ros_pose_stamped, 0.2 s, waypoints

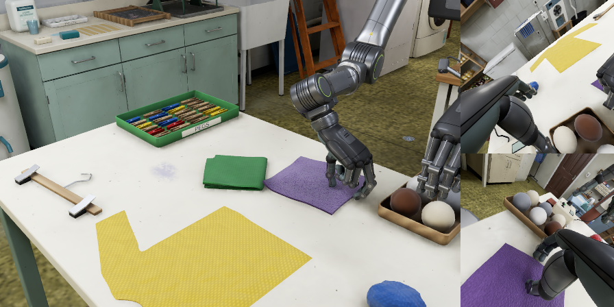R 683 -60 19, 1 -5 -100, -15 99 -5, 52, tips 18 21 148, 28 91 149, 7 90 149, -12 48 79, -25 47 71. L 712 160 158, 0 0 -100, -100 0 0, 114, tips 18 13 147, 25 -124 148, 5 -125 149, -15 -125 145, -33 -123 122. Camera 1521 433 614, -60 -65 -47, -73 69 -2
right_pose: {position: {x: 0.6833, y: -0.0595, z: 0.0190}, orientation: {x: -0.075, y: 0.997, z: -0.026, w: 0.001}}
right_gripper: {position: 0.0515}
right_thumb: {thumb_x: 0.0181, thumb_y: 0.0208, thumb_z: 0.1478}
right_index: {index_x: 0.0280, index_y: 0.0905, index_z: 0.1489}
right_middle: {middle_x: 0.0073, middle_y: 0.0897, middle_z: 0.1491}
right_ring: {ring_x: -0.0119, ring_y: 0.0476, ring_z: 0.0787}
right_little: {little_x: -0.0252, little_y: 0.0466, little_z: 0.0712}
left_pose: {position: {x: 0.7124, y: 0.1601, z: 0.1584}, orientation: {x: 0.707, y: -0.707, z: -0.001, w: 0.000}}
left_gripper: {position: 0.1142}
left_thumb: {thumb_x: 0.0179, thumb_y: 0.0126, thumb_z: 0.1470}
left_index: {index_x: 0.0251, index_y: -0.1241, index_z: 0.1484}
left_middle: {middle_x: 0.0048, middle_y: -0.1245, middle_z: 0.1491}
left_ring: {ring_x: -0.0149, ring_y: -0.1253, ring_z: 0.1447}
left_little: {little_x: -0.0334, little_y: -0.1230, little_z: 0.1224}

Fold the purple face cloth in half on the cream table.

right_pose: {position: {x: 0.6828, y: -0.0600, z: 0.0160}, orientation: {x: -0.070, y: 0.997, z: -0.024, w: 0.000}}
right_gripper: {position: 0.0500}
right_thumb: {thumb_x: 0.0181, thumb_y: 0.0227, thumb_z: 0.1478}
right_index: {index_x: 0.0280, index_y: 0.0900, index_z: 0.1494}
right_middle: {middle_x: 0.0074, middle_y: 0.0892, middle_z: 0.1482}
right_ring: {ring_x: -0.0119, ring_y: 0.0477, ring_z: 0.0770}
right_little: {little_x: -0.0253, little_y: 0.0472, little_z: 0.0709}
left_pose: {position: {x: 0.7132, y: 0.1604, z: 0.1581}, orientation: {x: 0.707, y: -0.707, z: -0.001, w: 0.000}}
